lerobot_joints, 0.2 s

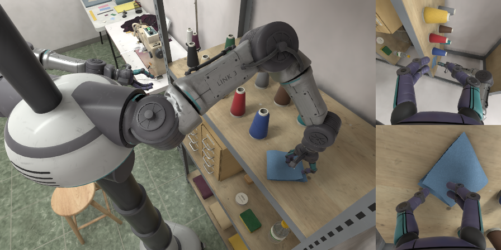R joints 115 36 -52 93 -118 41 11, 168 -490 42, 1 1 -100, 50 87 2, 25, tips 0 -19 96, 8 17 96, -8 17 96. L joints 80 50 73 125 2 6 71, 303 -4 153, 28 -91 -31, 10 -30 95, 25, tips 0 19 96, 8 -18 97, -8 -18 97. Torso joints 760. Camera -204 -333 613, 59 25 -77, 30 -95 -8
{"right_j1.pos": 115.3, "right_j2.pos": 35.9, "right_j3.pos": -52.3, "right_j4.pos": 93.2, "right_j5.pos": -117.7, "right_j6.pos": 40.6, "right_j7.pos": 11.3, "right_grip.pos": 30, "right_thumb_x.pos": 0.0, "right_thumb_y.pos": -18.9, "right_thumb_z.pos": 95.6, "right_index_x.pos": 7.6, "right_index_y.pos": 16.9, "right_index_z.pos": 96.3, "right_middle_x.pos": -7.6, "right_middle_y.pos": 17.1, "right_middle_z.pos": 96.2, "left_j1.pos": 80.4, "left_j2.pos": 50.3, "left_j3.pos": 72.8, "left_j4.pos": 125.1, "left_j5.pos": 1.6, "left_j6.pos": 5.9, "left_j7.pos": 70.7, "left_grip.pos": 31, "left_thumb_x.pos": 0.0, "left_thumb_y.pos": 18.8, "left_thumb_z.pos": 96.0, "left_index_x.pos": 7.6, "left_index_y.pos": -17.8, "left_index_z.pos": 96.9, "left_middle_x.pos": -7.6, "left_middle_y.pos": -18.2, "left_middle_z.pos": 97.0, "t1.pos": 760.5}

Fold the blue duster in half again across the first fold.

{"right_j1.pos": 115.3, "right_j2.pos": 35.9, "right_j3.pos": -52.3, "right_j4.pos": 93.2, "right_j5.pos": -117.8, "right_j6.pos": 40.6, "right_j7.pos": 11.2, "right_grip.pos": 38, "right_thumb_x.pos": 0.0, "right_thumb_y.pos": -21.7, "right_thumb_z.pos": 96.3, "right_index_x.pos": 7.6, "right_index_y.pos": 21.3, "right_index_z.pos": 96.8, "right_middle_x.pos": -7.6, "right_middle_y.pos": 21.5, "right_middle_z.pos": 96.7, "left_j1.pos": 80.4, "left_j2.pos": 50.3, "left_j3.pos": 72.8, "left_j4.pos": 125.1, "left_j5.pos": 1.6, "left_j6.pos": 6.0, "left_j7.pos": 70.7, "left_grip.pos": 31, "left_thumb_x.pos": 0.0, "left_thumb_y.pos": 18.7, "left_thumb_z.pos": 96.1, "left_index_x.pos": 7.6, "left_index_y.pos": -18.2, "left_index_z.pos": 97.0, "left_middle_x.pos": -7.6, "left_middle_y.pos": -18.1, "left_middle_z.pos": 97.0, "t1.pos": 760.5}
